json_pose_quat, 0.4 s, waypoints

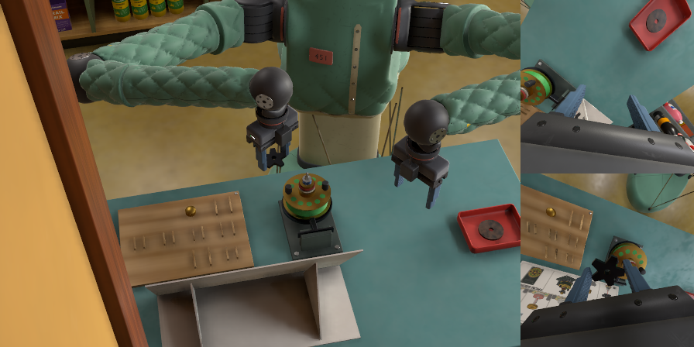R 629 -101 206, 0 0 -100, -77 63 0, 56. L 689 212 204, 0 0 -100, 61 79 0, 75. Camera 1808 104 1514, -65 -13 -75, -16 99 -4
{"right": {"position": [0.629, -0.101, 0.206], "rotation": [0.002, 0.427, -0.904, 0.000], "gripper": 0.056}, "left": {"position": [0.689, 0.212, 0.204], "rotation": [0.001, 0.325, 0.946, -0.001], "gripper": 0.075}}

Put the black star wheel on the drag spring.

{"right": {"position": [0.624, -0.032, 0.202], "rotation": [0.000, 0.532, -0.847, 0.000], "gripper": 0.046}, "left": {"position": [0.689, 0.212, 0.203]}}
